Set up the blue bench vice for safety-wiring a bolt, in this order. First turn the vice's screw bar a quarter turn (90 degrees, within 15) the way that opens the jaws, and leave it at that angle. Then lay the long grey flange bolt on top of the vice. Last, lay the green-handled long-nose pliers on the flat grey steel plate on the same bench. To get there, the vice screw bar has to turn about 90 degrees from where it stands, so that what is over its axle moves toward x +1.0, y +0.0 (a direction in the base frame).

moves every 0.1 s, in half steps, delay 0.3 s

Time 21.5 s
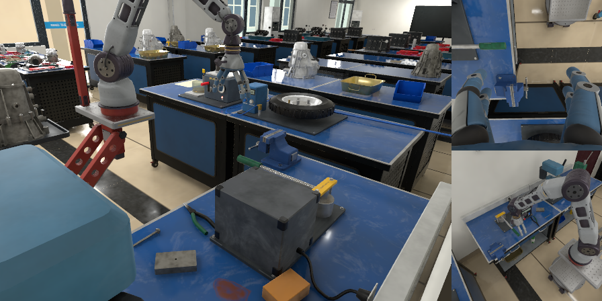C524 R506574557500600500426500567126t518426647i518574647m482574647r482426647e429460574

hold
R505512509493502501500t500504500i500496500m500496500r500504500
R514528524482504499500t500507500i500493500m500493500r500507500
R526552546468504495500t500510500i500490500m500490500r500510500
R534568565459504489500t500510500i500490500m500490500r500510500
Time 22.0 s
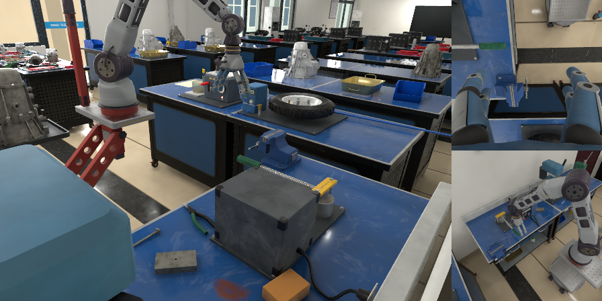C524 R506574557500600500426500567126t518426647i518574647m482574647r482426647e429460574

R538582577452504484500t500509500i500490500m500490500r500510500
R538588580451504480500t500507500i500489500m500489500r500511500
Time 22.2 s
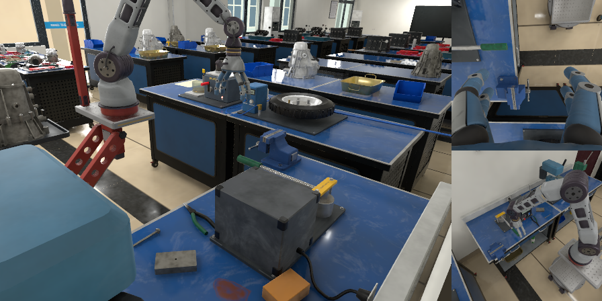C524 R508578559500600492427506568121t518432647i518568647m482568647r482432647e430461576

R535592577453502476500t500505500i500489500m500489500r500511500
R534596575452500472500t500505500i500489500m500489500r500511500
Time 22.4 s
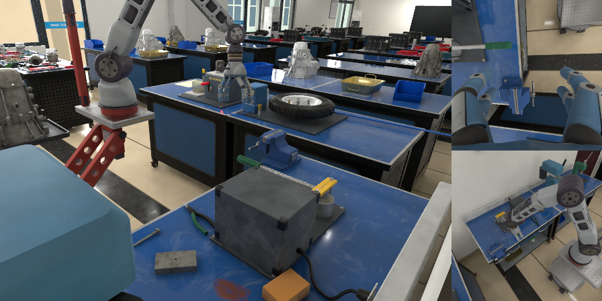C524 R512585566504597477429519567108t518438647i518562647m482562647r482438647e435463581

R531596572454498468500t500506500i500489500m500489500r500511500
R529592569456496464500t500507500i500489500m500489500r500511500
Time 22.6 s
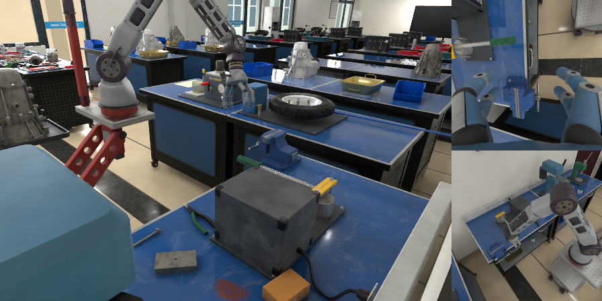C524 R515594574510591460432535564097t518443647i518555647m482555647r482445647e442467589

R522588564459494461500t500508500i500489500m500489500r500511500
R520590561461492460500t500509500i500489500m500489500r500511500
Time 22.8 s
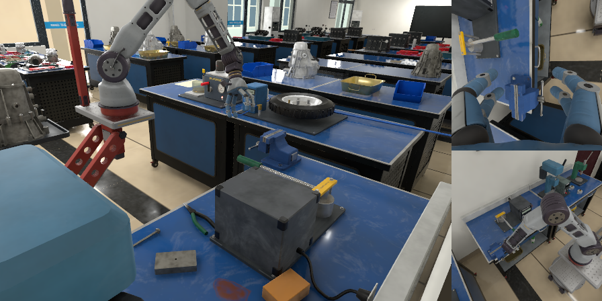C524 R519604581519582446436552556087t518446647i518549647m482549647r482451647e450474599

R517588553464490457500t500509500i500488500m500488500r500512500
R516586546467486455500t500509500i500488500m500488500r500512500
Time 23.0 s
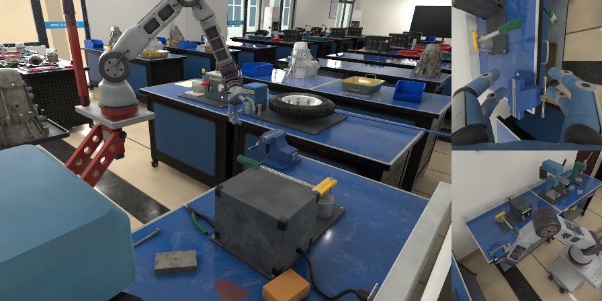C524 R522612587530570435442567546076t518450647i518542647m482542647r482457647e457484609

R515582542470484455500t500509500i500494500m500494500r500505500
R517582540472482455500t500510500i500495500m500495500r500505500
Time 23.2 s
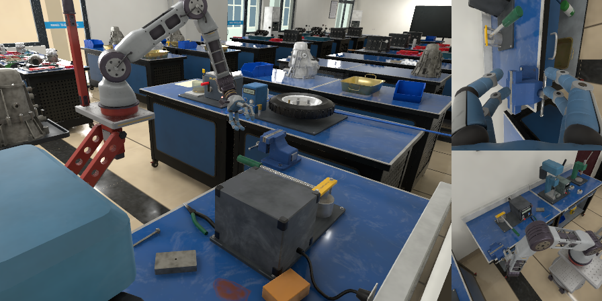C524 R524621593540556428451580535065t518456647i518536647m482536647r482464647e463496620

R514576537475480456500t500510500i500497500m500497500r500503500
R510572533477478457500t500501499i500497499m500497499r500503499
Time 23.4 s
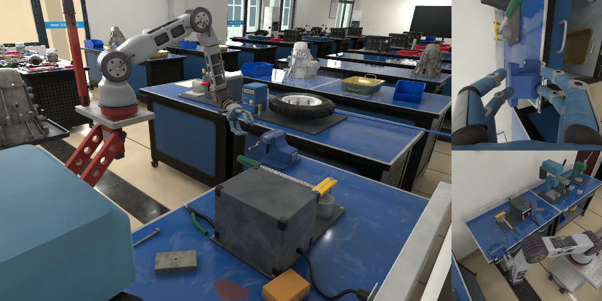C524 R526629598552541425463590524052t518461647i518529647m482529647r482471647e467510629

R506558523481482464500t500508498i500486496m500486496r500515496
R502542516488486472500t500503500i500499500m500499500r500501500
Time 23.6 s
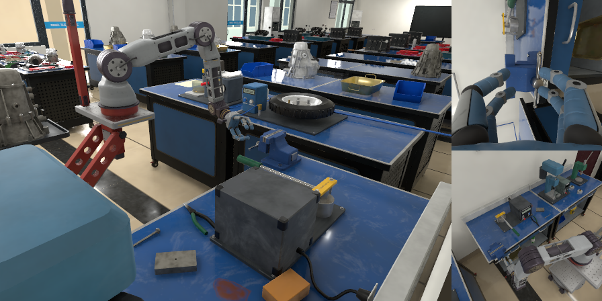C524 R528637602561525425476596513044t518467647i518527647m482527647r482472647e470525636

R499522508494492482500t500504501
R498512504t500502500i500500501m500500501r500499500
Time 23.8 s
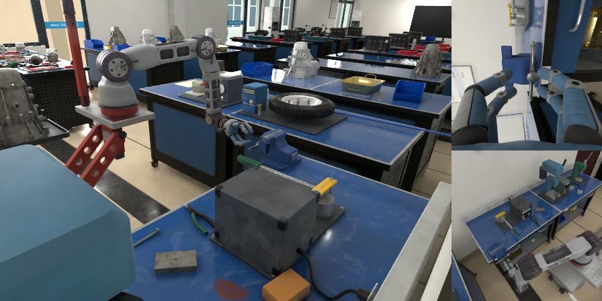C524 R529643605569510429490599504040t518469647i518525647m482525647r482474647e471540641

R500502500t500501500i500503500m500503500r500497500
Rt500501500i500502500m500502500r500498500
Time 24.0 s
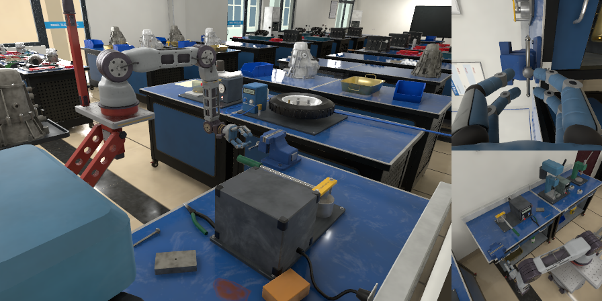C524 R529647607573502431499600501031t518474646i518520646m482520646r482480646e472551642

hold
R503500498
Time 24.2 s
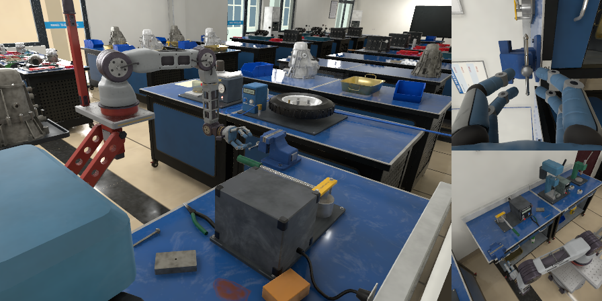C524 R529647607573500432500600500032t518474646i518522646m482522646r482478646e472554643

R518500484
R534500468
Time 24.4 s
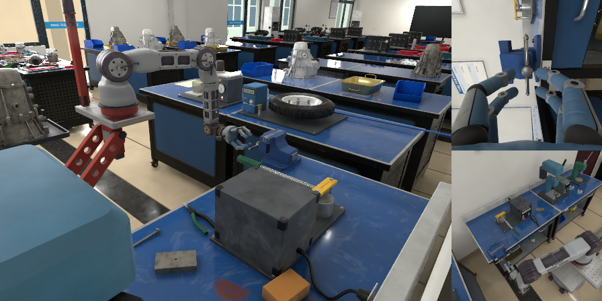C524 R529647607573500432500600500033t518475647i518524646m482524646r482476646e472554642

R546500456
R551498455
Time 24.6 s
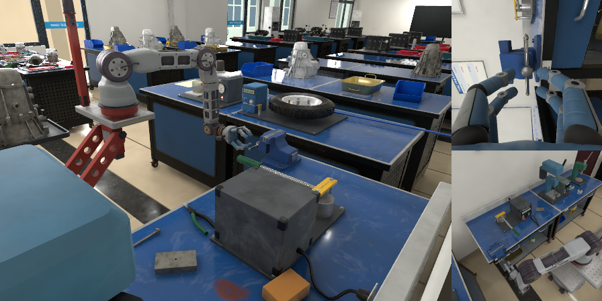C524 R530647607573500432500600500034t518475647i518525646m482525646r482475646e472554642

R543498458
R532498470
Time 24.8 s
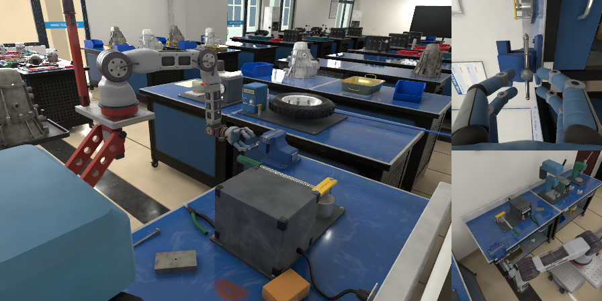C524 R534647603573500432500600500034t518475647i518525646m482525646r482475646e474554639

R516500485498498501500
hold
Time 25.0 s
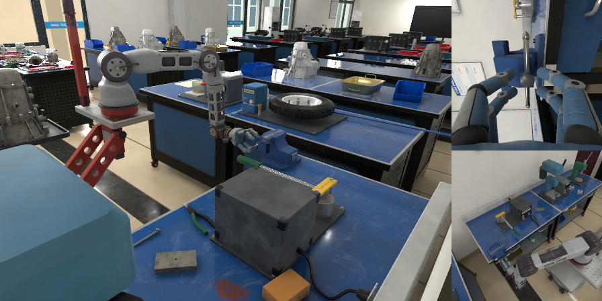C524 R539647598573500432500600500034t518475647i518525646m482525646r482475646e476554634

hold
hold
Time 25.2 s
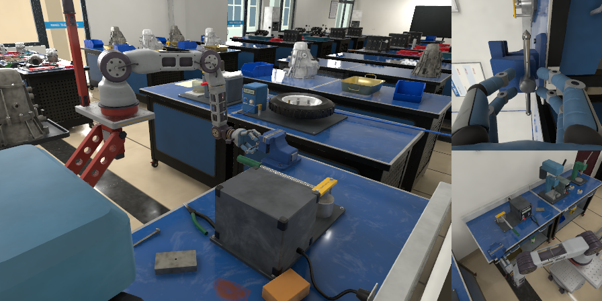C524 R542647596573500432500600500034t518475647i518525646m482525646r482475646e478554631

Rt500502500i500498500m500498500r500502500
Rt500505500i500495500m500495500r500504500
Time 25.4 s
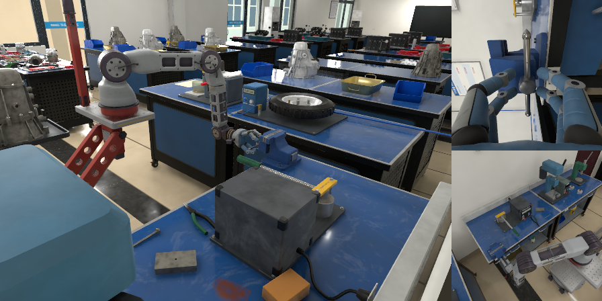C524 R542647596574500432500600500034t518475647i518525646m482525646r482475646e478555630

Rt500505500
Rt500505500i500495500m500495500r500504500
Rt500505500i500495500m500495500r500504500
Rt500505500i500495500m500495500r500504500
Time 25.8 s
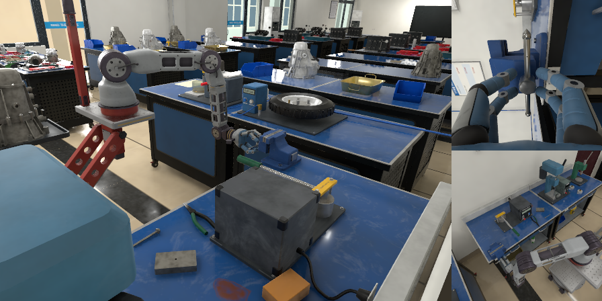C524 R542647596574500432500600500028t518478647i518522647m482522647r482477646e478555630

Rt500505500i500495500m500495500r500504500
Rt500505500i500495500m500495500r500504500
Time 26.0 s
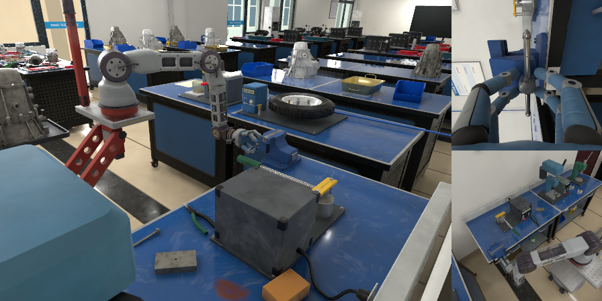C524 R542647596574500432500600500023t518481647i518519646m482519646r482479646e478554630

Rt500505500i500495500m500500499r500504500
Rt500505500i500495500m500501500r500504500
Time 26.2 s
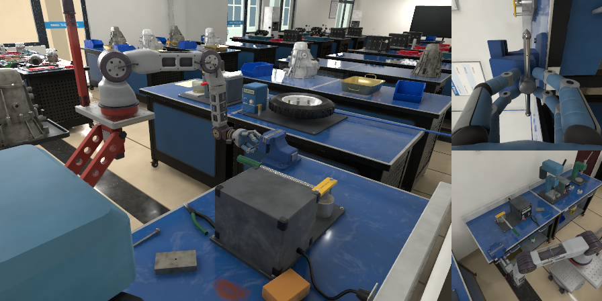C524 R542647596574500432500600500016t518484647i518516647m482517647r482482646e478554630

Rt500505500i500499500r500504500
Rt500501500r500505500
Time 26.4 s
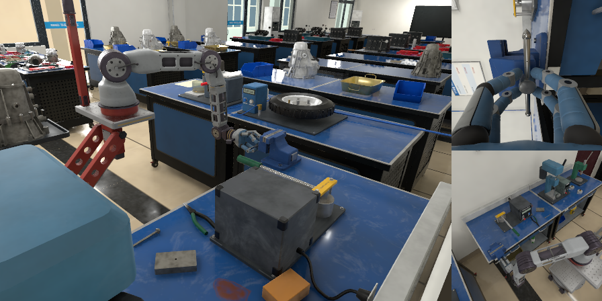C524 R542647596574500432499600500011t518487647i518514647m482516647r482484646e478555630

R500500500497500502500t500502499i500496498m500497499r500502499
R502500499486500514500t500513493i500478490m500480491r500517492
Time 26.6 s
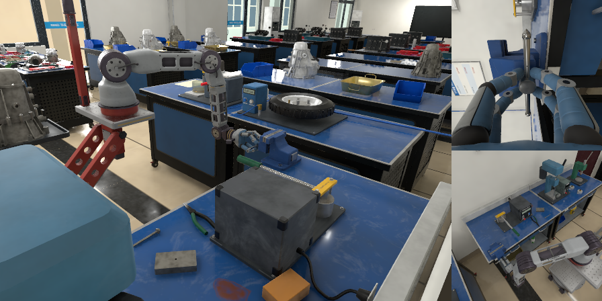C524 R542647596574500432500600500007t518490647i518513647m482517647r482486647e478555630

R500502497470500529500t500523487i500466480m500467482r500530482
R499500498450500547500t500521488i500467481m500472485r500528484
R497500500436500561500t500521488i500463478m500473485r500531482
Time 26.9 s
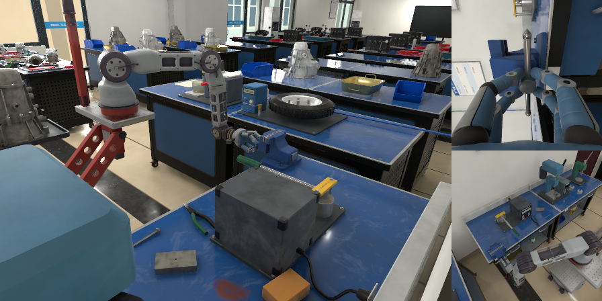C524 R542647596574500432499600499008t518490647i518514647m482517647r482487647e478554630

R497500500425500570500t500524486i500460474m500470482r500534478
R497502500422500572500t499526483i500458470m500467479r500537475
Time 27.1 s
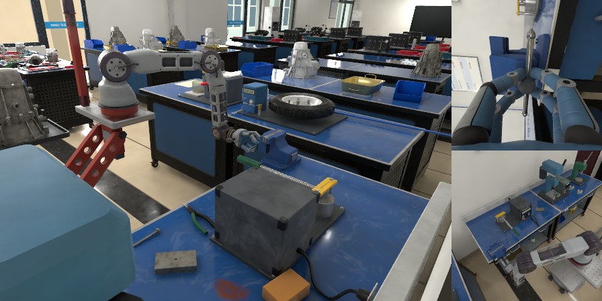C524 R542647596574500432490599490004t519493646i518513647m482511645r482489646e479555630

R496502498420500573500
R496502498423502574500i500458471
